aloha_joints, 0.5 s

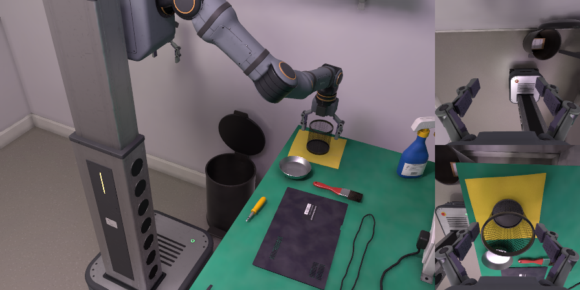R joints -10 53 79 55 -74 -9, 368 -530 816, 0 0 -100, 0 -100 0, 106. L joints 21 0 78 0 -99 0, 532 216 861, 0 0 -100, 0 -100 0, 106. Torso joints 811. Camera -872 -789 1706, 70 38 -61, 47 -88 -1
[0.375, 0.000, 1.359, 0.000, -1.734, 0.000, 1.00, -0.169, 0.928, 1.373, 0.963, -1.283, -0.166, 1.00, 0.811]

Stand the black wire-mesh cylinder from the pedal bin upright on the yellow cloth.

[0.375, 0.000, 1.359, 0.000, -1.733, 0.000, 1.00, -0.192, 0.973, 1.409, 1.003, -1.287, -0.140, 1.00, 0.811]
